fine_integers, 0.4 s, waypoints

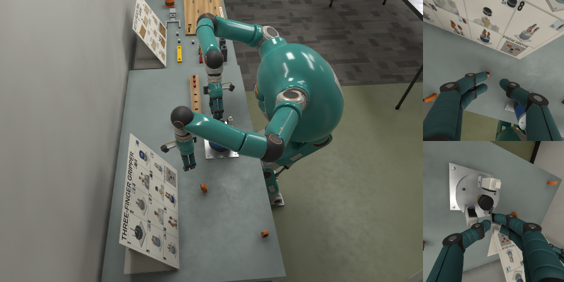R 392 209 197, 1 43 -90, -23 88 42, 7, tips 0 -12 144, 12 9 145, -12 15 147. L 522 435 202, 0 0 -100, 30 -95 0, 21, tips 0 19 146, 12 -19 147, -12 -18 147. Base. Camera 495 1137 1153, -6 -64 -77, -100 9 0
39162,20853,19672,-3447,29845,6802,722,0,-1212,14413,1151,926,14475,-1152,1515,14675,52226,43467,20175,31015,4807,69,2061,0,1938,14557,1152,-1858,14665,-1152,-1807,14657,0,0,0

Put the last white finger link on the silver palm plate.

39180,21052,19272,-3711,30258,4989,0,0,-344,14038,1152,913,14419,-1151,176,14093,52216,43429,20106,31014,4807,66,2049,0,1964,14565,1151,-1783,14663,-1152,-1817,14705,-2,0,5
